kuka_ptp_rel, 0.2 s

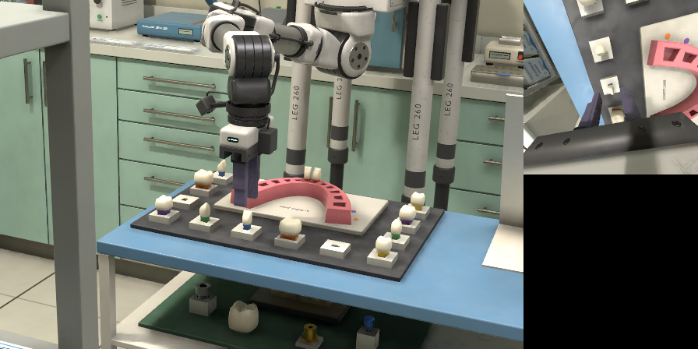R joints 22 104 -96 63 -75 91 125, 873 111 76, 0 0 -100, -100 -10 0, 33. Torso joints 580. Camera 2031 738 554, -84 -44 -32, -47 88 3

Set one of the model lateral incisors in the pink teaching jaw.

PTP_REL {A1 0.63, A2 -0.74, A3 -0.21, A4 1.02, A5 -0.33, A6 -1.17, A7 0.78}
